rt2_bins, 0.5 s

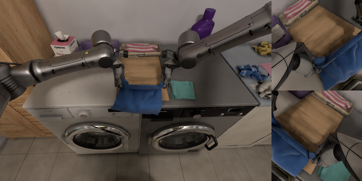R 591 -145 66, -45 10 -89, 89 15 -43, 0, tips 18 45 135, 26 55 136, 6 54 135, -11 51 131. L 592 75 67, -45 -9 -89, -89 16 43, 0, tips 18 -45 135, 23 -56 136, 7 -51 136, -11 -52 131. Base. Head 0 49. Camera 134 0 549, 66 0 -76, 0 -100 0

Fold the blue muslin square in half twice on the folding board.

0 162 128 129 128 128 128 255 128 128 128 128 128 128 128 128 128 128 128 128 162 128 129 128 128 128 255 128 128 128 128 128 128 128 128 128 128 128 128 128 128 128 128 128
